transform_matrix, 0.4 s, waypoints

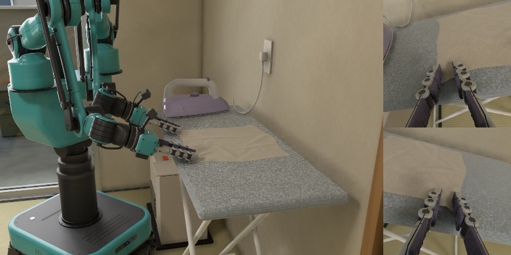R 717 -175 778, 65 67 -36, 72 -70 0, 22. L 550 -12 779, 62 66 -42, 73 -69 0, 22. Camera 1284 -1052 1213, -51 80 -32, 84 54 0
right matrix: 0.249 0.718 0.650 0.717 0.261 -0.696 0.669 -0.175 0.933 0.002 -0.361 0.778; gripper: 0.022
left matrix: 0.288 0.727 0.623 0.550 0.311 -0.686 0.657 -0.012 0.906 0.004 -0.424 0.779; gripper: 0.022

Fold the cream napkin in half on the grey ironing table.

right matrix: 0.263 0.719 0.643 0.715 0.268 -0.695 0.668 -0.170 0.927 -0.004 -0.375 0.774; gripper: 0.009
left matrix: 0.302 0.727 0.616 0.556 0.319 -0.686 0.654 -0.015 0.898 -0.001 -0.439 0.774; gripper: 0.009
